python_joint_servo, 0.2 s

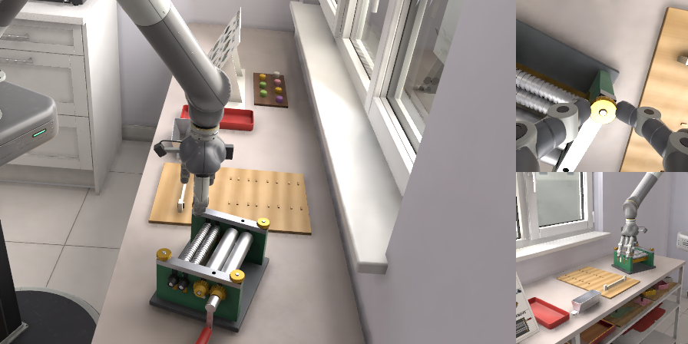R joints -9 35 23 115 -33 42 -87, 480 235 144, -2 -1 -100, -56 83 1, 23, tips 0 -23 175, 30 98 176, 0 23 178, -30 95 176. Torso joints 780. Base. Camera 961 -597 858, -32 78 -54, 89 44 10
arm.servo_j([-0.164, 0.610, 0.409, 2.002, -0.578, 0.732, -1.519])
arm.gripper.move(0.023)
arm.move_thumb(0.000, -0.023, 0.175)
arm.move_index(0.030, 0.098, 0.176)
arm.move_middle(0.000, 0.023, 0.178)
arm.move_ring(-0.030, 0.095, 0.176)
torso.move(0.780)
base.move(0.000, 0.000, 0.000)

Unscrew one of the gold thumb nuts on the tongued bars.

arm.servo_j([-0.150, 0.614, 0.427, 2.001, -0.601, 0.738, -1.590])
arm.gripper.move(0.008)
arm.move_thumb(0.000, -0.016, 0.173)
arm.move_index(0.030, 0.098, 0.175)
arm.move_middle(0.000, 0.011, 0.174)
arm.move_ring(-0.030, 0.095, 0.177)
